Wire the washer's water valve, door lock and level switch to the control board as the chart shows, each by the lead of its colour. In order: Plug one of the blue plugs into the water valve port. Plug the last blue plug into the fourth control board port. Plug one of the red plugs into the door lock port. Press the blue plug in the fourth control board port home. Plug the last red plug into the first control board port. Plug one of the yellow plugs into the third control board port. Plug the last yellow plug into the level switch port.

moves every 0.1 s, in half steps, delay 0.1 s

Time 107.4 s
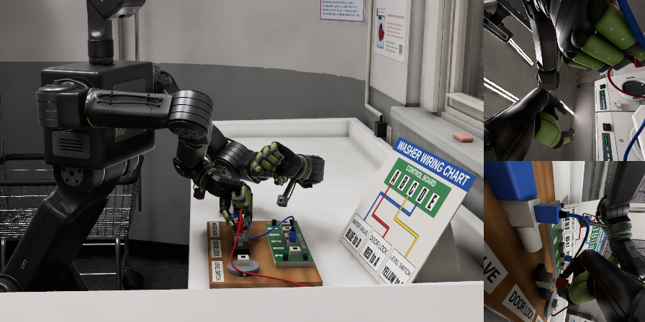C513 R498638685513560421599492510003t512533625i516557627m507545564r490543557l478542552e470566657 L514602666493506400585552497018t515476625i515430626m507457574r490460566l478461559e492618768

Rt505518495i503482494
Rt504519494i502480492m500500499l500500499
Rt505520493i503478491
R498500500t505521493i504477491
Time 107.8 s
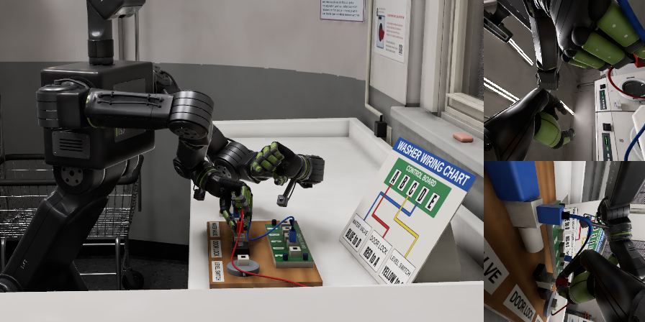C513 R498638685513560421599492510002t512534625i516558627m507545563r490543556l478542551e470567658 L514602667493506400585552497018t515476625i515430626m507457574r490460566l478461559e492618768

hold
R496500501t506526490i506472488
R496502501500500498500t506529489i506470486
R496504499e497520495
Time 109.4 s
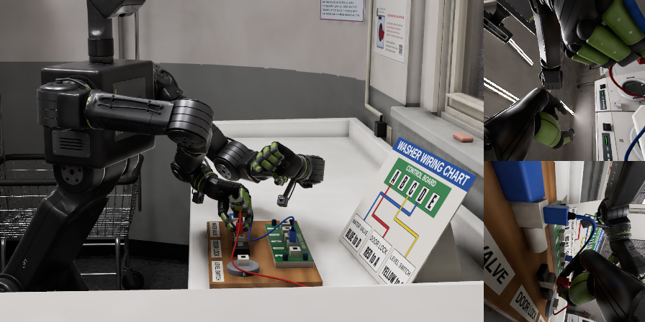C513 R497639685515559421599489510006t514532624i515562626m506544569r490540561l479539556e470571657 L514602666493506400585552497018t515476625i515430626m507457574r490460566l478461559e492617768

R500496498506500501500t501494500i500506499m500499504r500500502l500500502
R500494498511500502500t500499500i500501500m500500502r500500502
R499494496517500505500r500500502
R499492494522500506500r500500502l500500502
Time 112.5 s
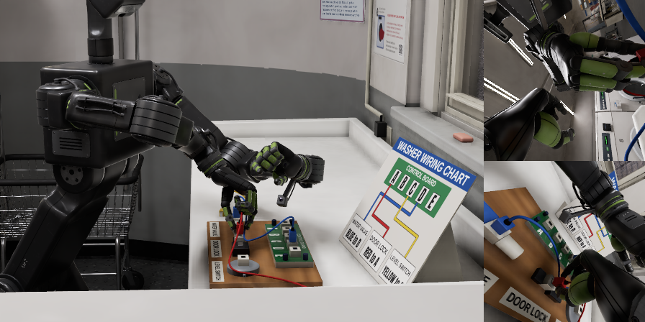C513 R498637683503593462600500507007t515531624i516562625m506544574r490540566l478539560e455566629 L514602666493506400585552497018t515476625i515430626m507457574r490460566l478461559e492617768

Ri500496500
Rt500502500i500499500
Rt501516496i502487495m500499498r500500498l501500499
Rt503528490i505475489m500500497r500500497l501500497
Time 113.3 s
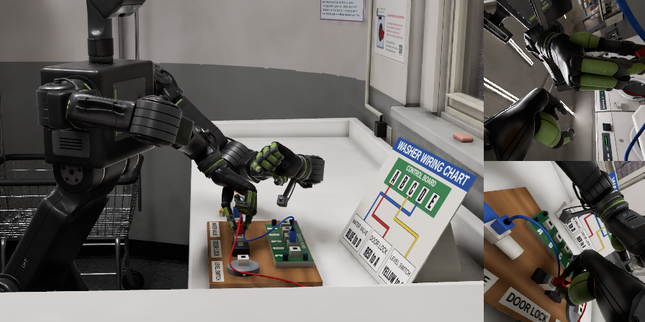C513 R498637683503593462600500507002t515533624i516558625m506544571r490540563l479539557e455566629 L514602666493506400585552497018t515476625i515430626m507457574r490460566l478461559e492617768

R498500502m500500497r500500497l500500498
R498502502
R496504501t504533485i506468483m500500497r500501497l500501498
R496506499
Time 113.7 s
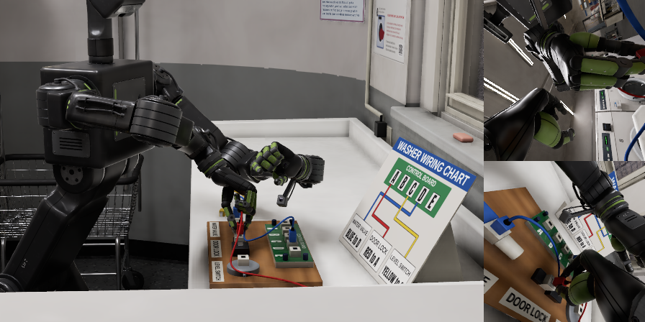C513 R498637683503593462600499507002t515533624i516558625m506544567r490540559l479539554e455566629 L514602666493506400585552497018t515476625i515430626m507457574r490460566l478461559e492617768

R496508499500500502500m500500497l500501498
R496510499
R496512501m500501498r499501499l500501499
R496514501
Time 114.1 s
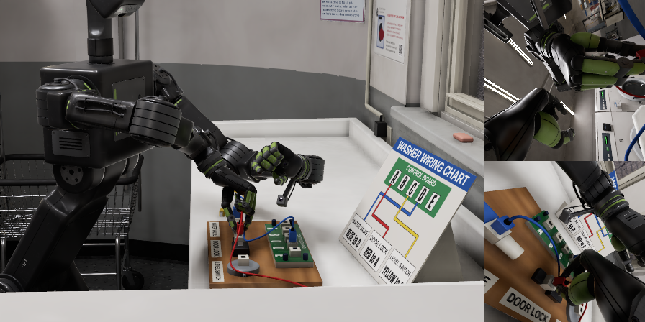C513 R498637683503593462600499506002t514534624i516558625m506544564r490541557l479540552e455566629 L514602666493506400585552497018t515476625i515430626m507457574r490460566l478461559e492617768

R494514501
R494516499m500500499r500502499l500501500
hold
hold
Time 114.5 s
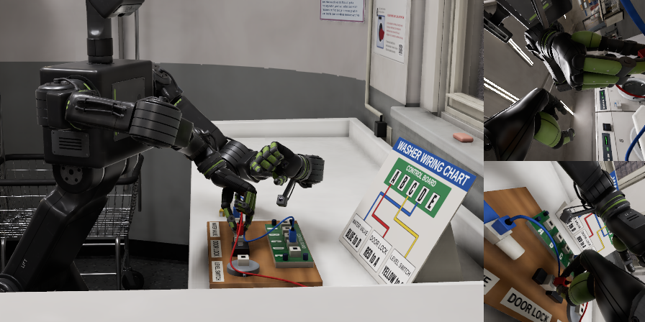C513 R498638683503593462600499506003t514534624i516558625m506545563r490542556l478541551e455567629 L514602666493506400585552497018t515476625i515430626m507457574r490460566l478461559e492617768

hold
hold
R496512499
R496514501
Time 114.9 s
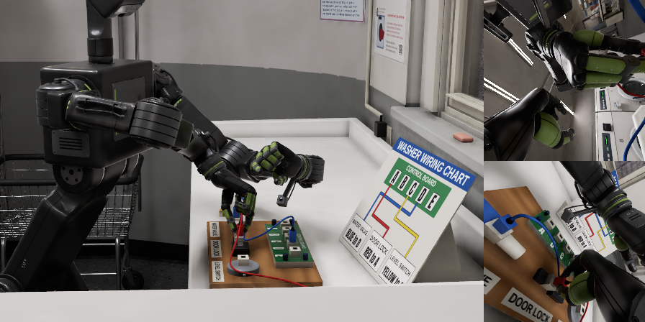C513 R498638683503593462600499506003t514534624i516558625m506545563r490543556l478542551e455567629 L514602666493506400585552497018t515476625i515430626m507457574r490460566l478461559e492617768

R496516499
R496516499
hold
hold
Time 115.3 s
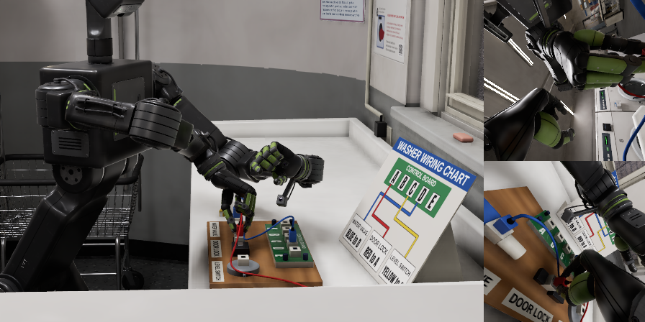C513 R498639684503593462600499506003t514534624i516558625m506545563r490543556l478542551e455567630 L514602666493506400585552497018t515476625i515430626m507457574r490460566l478461559e492617768

R495518497
R495520497
hold
hold
R495514497
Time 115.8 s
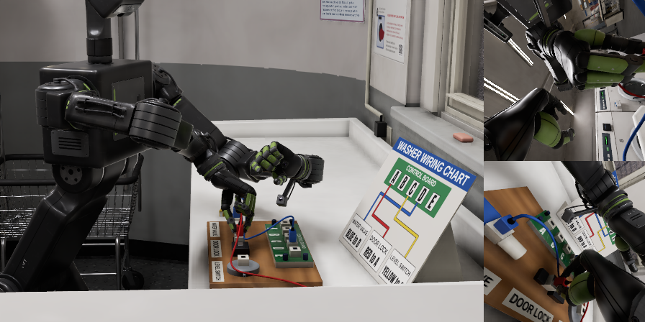C513 R498639684504593462600499506003t514534624i516558625m506545562r490543556l478542551e455568630 L514602667493506400585552497018t515476625i515430626m507457574r490460566l478461559e492617768

R495508497
R498504498
R498502500
R496500499
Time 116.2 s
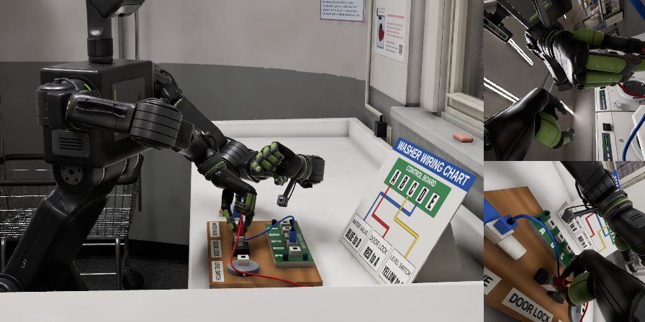C513 R498638684503593462600500506003t514533624i516557625m506545562r490543556l478542551e455567630 L514602666493506400585552497018t515476625i515430626m507457574r490460566l478461559e492617768

R496496499
R498496500
R498494500
hold
hold
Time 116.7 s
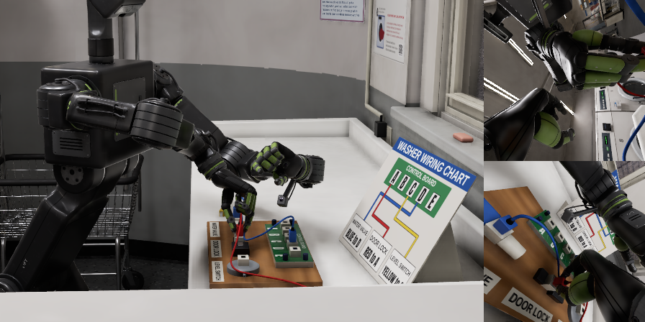C513 R498638684502593462600500507003t515533624i516558625m506545562r490543556l478542551e455567629 L514603666493506400585552497018t515476625i515430626m507457574r490460566l478461559e492617768

R498496500 L496496521
Rt503524490i504477489m500500502r500499502l501499501 L497496544
Rt501507497i501495497m500499506r500498505l501499503 L498494570
R498498502t500494500i499508500m500497508r500496507l501498507 L500494586502500500500
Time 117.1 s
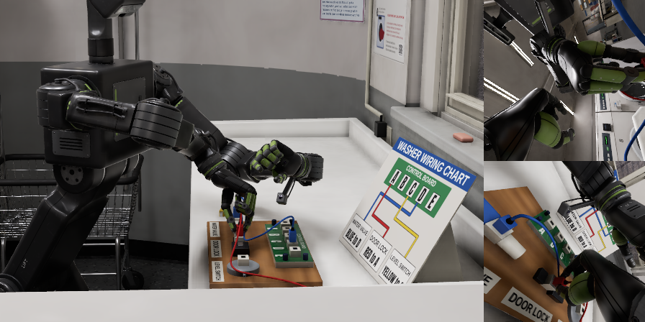C513 R498638683502593462600500507003t515533624i517558625m506545564r490543557l478541552e455567629 L514602672493506400585552497018t515476625i515430626m507457574r490460566l478461559e491619772

Rt500492500i498510500m500499508r500498507 L502496596505500497500e499504582
R498496502t500492501i498510501m500500506l500499504 L504496597509498496500
R498490502t500496500i499505500m500501505r500500502 L506496595513498495500
R497484505t500499500i500501500m500501504r500500502l500499501e503486503 L505496591515498495500e501482582
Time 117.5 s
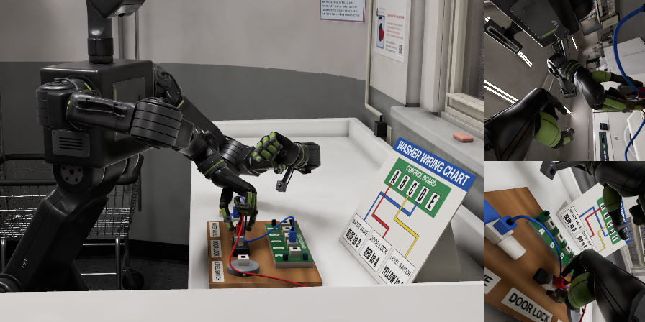C513 R498638684502593462600500507015t515525624i515568625m506543573r490540565l479540558e455567629 L515602693495512401586551502018t515476625i515430626m507457574r490460566l478461559e490620790

R495474507t500501500i500499500 L506494589519498494500
R496466509m499500500l500500501 L507494591521498492500
R498460509m500500499 L505496591523498491500
R499460504 L505498591525496491500e494458577
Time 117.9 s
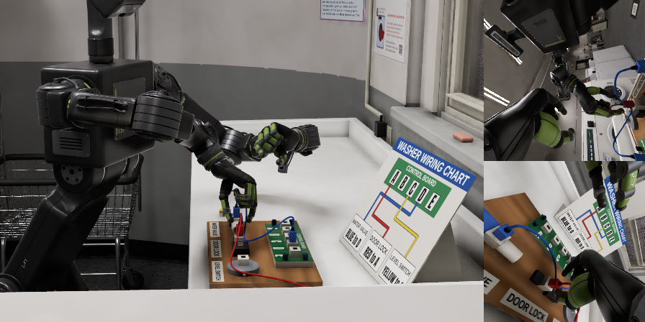C513 R498632685502593462600500507015t515526624i515568625m506544575r490540566l479539560e455564630 L517602713498526403589545510018t515476625i515430626m507457574r490460566l478461559e490616808

R500460500m500500499 L503498591527496490500
R501462496500502500500 L501498590529496490500
R502460491500506500500 L502500585530496489500
R503462487500508500500 L503500581529496490500
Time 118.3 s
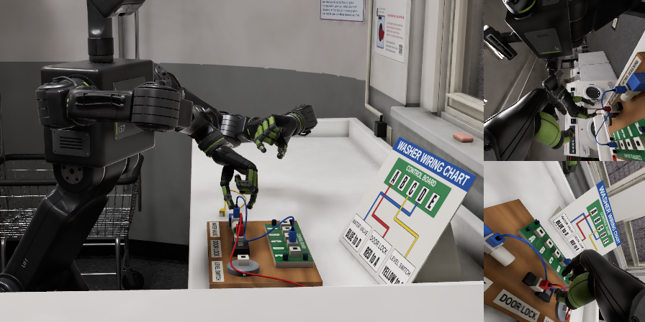C513 R498624685502593462600500506015t515526624i515568625m506544574r490540566l479539560e455559630 L518602733504545411591535522018t515476625i515430626m507457574r490460566l478461559e487606824

R508466480500510500500e491476494 L502502579529496490500e485448554
R509472476500510500500 L500504578529496490500
R511474473500508500500 L496506578529496490500
R512476471500508500500 L492510579530496489500
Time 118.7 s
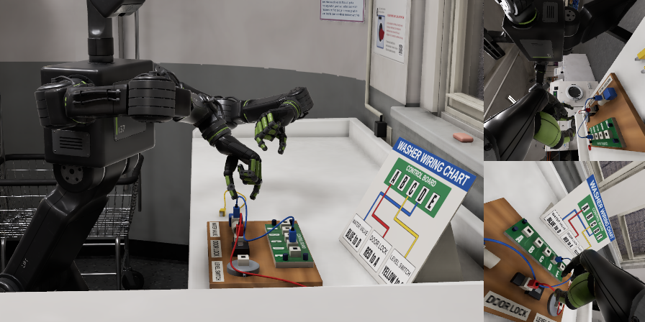C513 R500617681499593462600500499015t515526624i515568625m506544574r490540566l479539560e453554628 L519604751511562422592523531018t515476625i515430626m507457574r490460566l478461559e483596837

R514478468500508500500 L489510576530496489500
R514482468500506498500 L485510575529496490500
R513486467500506498500 L479512576527496490500
R511488467500504500500 L473514573525496491500
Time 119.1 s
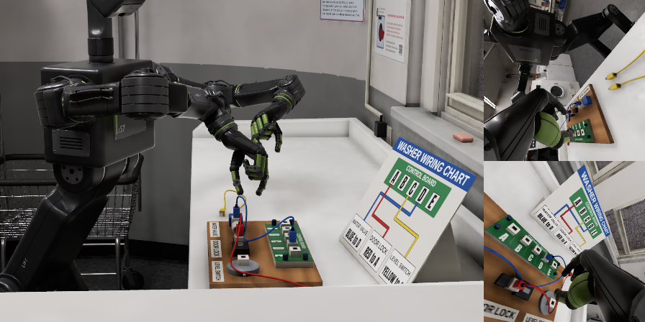C513 R504613675498593462600500493015t515526624i515568625m506544574r490540566l479539560e450553625 L517607768519576438592508538018t515476625i515430626m507457574r490460566l478461559e476585847

R509490474 L475512556519498494500
R506492482500502500500 L483508534511500496500
R504494491 L491504514506500499500
hold
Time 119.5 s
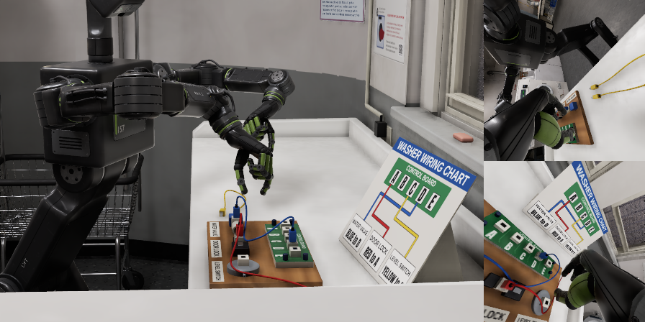C513 R506612670496593462600500491015t515526624i515568625m506544574r490540566l479539560e447552623 L513610779523582447592500539018t515476625i515430626m507457574r490460566l478461559e467569854

L498498500
hold
R496498499
hold
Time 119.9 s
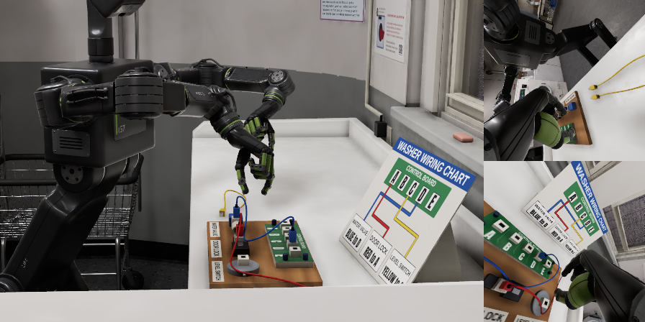C513 R506611670496593462600500491015t515526624i515568625m506544574r490540566l479539560e447552623 L513611779523582448592500539018t515476625i515430626m507457574r490460566l478461559e467568855

hold
R495500497
hold
hold
R498498498
